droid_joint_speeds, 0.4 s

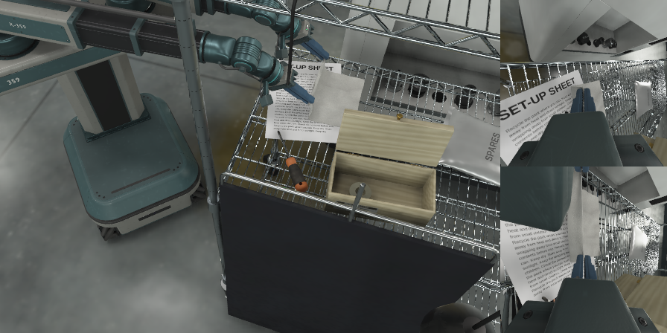R joints -49 135 139 17 -50 -92, 557 487 867, 26 63 -73, 62 47 63, 2. L joints 41 12 18 -23 -52 102, 436 607 868, 26 64 -73, 60 48 64, 2. Torso joints 552. Camera 1213 4 1812, -48 22 -85, 44 90 -1

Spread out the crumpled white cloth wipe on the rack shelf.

[0.08, 0.092, 0.092, 0.28, -0.15, -0.17, 0.94, -0.07, 0.092, 0.092, -0.25, -0.17, 0.14, 1.00, 0.000]
